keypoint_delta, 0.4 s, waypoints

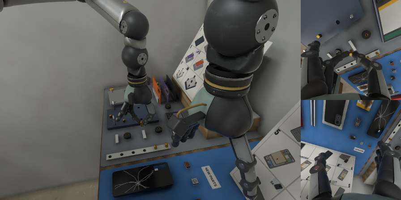R 100 271 225, 0 100 0, -57 0 82, 126, tips 0 -75 145, 23 74 147, 0 74 147, -23 74 147. L -51 393 500, 0 100 0, 91 0 -42, 4, tips 0 12 144, 23 -82 144, 0 -10 146, -23 -86 142. Base. Camera 464, -3 53 85, 100 5 0

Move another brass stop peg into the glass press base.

R500500500t500500500i500500500m500500500r500500500 L492496573498500516504500484t500490495i500504501m500516492r500496497 B500500500
